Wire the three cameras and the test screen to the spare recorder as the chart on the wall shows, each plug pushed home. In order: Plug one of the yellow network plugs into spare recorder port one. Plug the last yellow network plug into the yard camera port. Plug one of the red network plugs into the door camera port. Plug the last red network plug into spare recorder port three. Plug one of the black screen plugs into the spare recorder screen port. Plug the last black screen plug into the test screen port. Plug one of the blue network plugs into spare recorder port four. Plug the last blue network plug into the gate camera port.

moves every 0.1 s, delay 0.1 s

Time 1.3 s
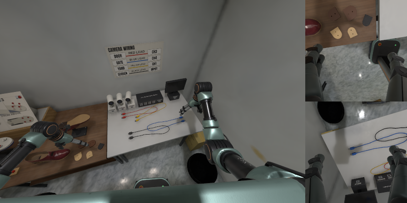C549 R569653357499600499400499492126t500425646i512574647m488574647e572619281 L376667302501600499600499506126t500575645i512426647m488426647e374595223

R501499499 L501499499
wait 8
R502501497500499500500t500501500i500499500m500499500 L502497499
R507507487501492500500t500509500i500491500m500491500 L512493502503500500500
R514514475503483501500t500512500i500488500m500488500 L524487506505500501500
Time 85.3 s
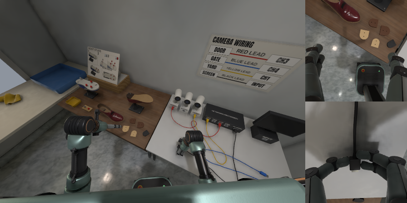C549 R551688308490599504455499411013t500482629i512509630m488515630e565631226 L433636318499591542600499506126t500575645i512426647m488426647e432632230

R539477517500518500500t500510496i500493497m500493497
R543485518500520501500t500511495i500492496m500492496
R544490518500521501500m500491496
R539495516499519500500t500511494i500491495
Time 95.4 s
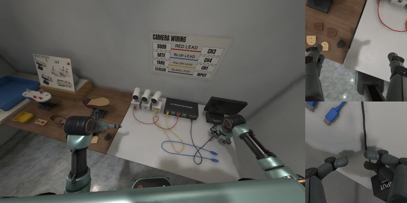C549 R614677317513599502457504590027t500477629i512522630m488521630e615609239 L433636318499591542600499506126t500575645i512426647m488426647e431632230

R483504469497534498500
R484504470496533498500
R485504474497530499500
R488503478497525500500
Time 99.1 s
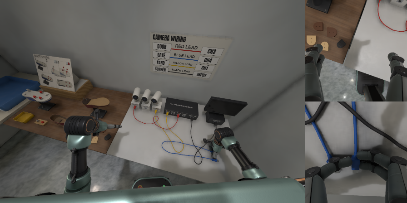C549 R605695300510598486535510593009t500485628i512509629m488512630e604618233 L433636318499591542600499506126t500575645i512426647m488426647e432632230

R499485498
R495476505501494499500
R486471519501482499500
R476473531501472500500
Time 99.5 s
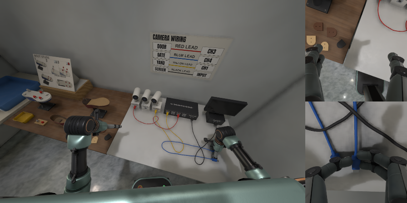C549 R604689302511599487529509595008t500486629i512509630m488513631e605618234 L433636318499591542600499506126t500575645i512426647m488426647e431632230

R471478535501467500500
R470484534502466500500
R471488534502467500500
R473492533501467500500
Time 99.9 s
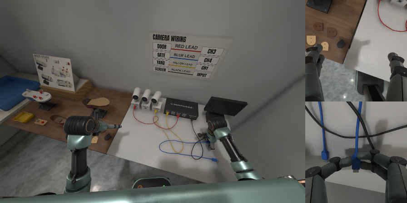C549 R593681316515599495483507598008t500486629i512509630m488513631e591626242 L433636318499591542600499506126t500575645i512426647m488426647e432632230

R474495533501467501500
R472498534502466501500
R472501534502467501500
R471503534501467501500
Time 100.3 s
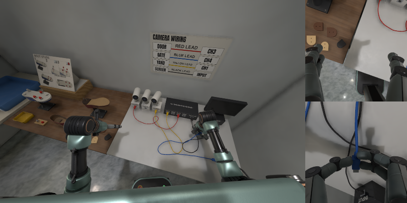C549 R582680331514599504440505580008t500486629i512509630m488513631e577629251 L433636318499591542600499506126t500575645i512426647m488426647e432632230

R471505534501467501500
R473507533501467502500
R473509535501466502500
R479510535501471502500
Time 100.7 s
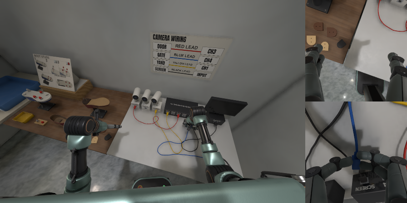C549 R570682346508599510410503544008t500486629i512509630m488513631e567629262 L433636318499591542600499506126t500575645i512426647m488426647e432632229

R486511535501478501500
R495510529501487501500
R500507520
R503504510501499500500
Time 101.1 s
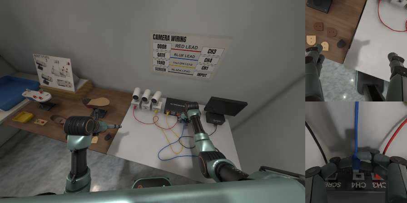C549 R564687359503599512402501517008t500486629i512509630m488513631e564624273 L433636318499591542600499506126t500575645i512426647m488426647e432632229

R502501503
hold
hold
hold
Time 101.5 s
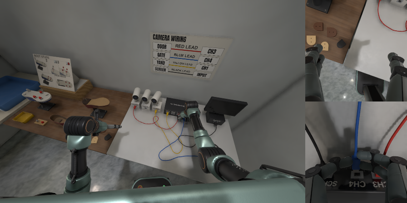C549 R565688361504599513402501517008t500486629i512509630m488513631e564624274 L433636318499591542600499506126t500575645i512426647m488426647e432632229

R500499500
R500499502500500501500
R500498504501500502500
R499498504501500502500
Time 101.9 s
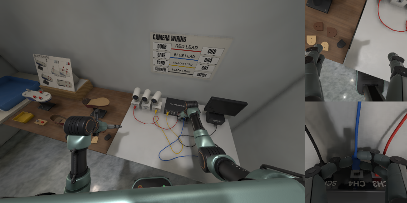C549 R565688362502599513402500517008t500486629i512509630m488512631e565623275 L433636318499591542600499506126t500575645i512426647m488426647e432632229

R499499504
R500499504
R500500504
R500500504
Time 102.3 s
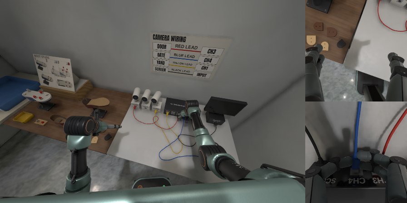C549 R565688364501599513402499517008t500485629i512509630m488512631e565623276 L433636318499591542600499506126t500575645i512426647m488426647e432632230

R500499505500500500500
R501499506
R501499507
R501499507
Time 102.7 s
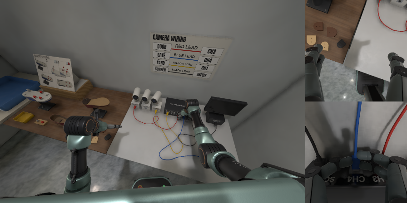C549 R565688366501599513401498517008t500485629i512509630m488512632e565621279 L433636318499591542600499506126t500575645i512426647m488426647e432632230

R502499508t500514492i500489494m500486492
R502499509
R502499509
R502499510
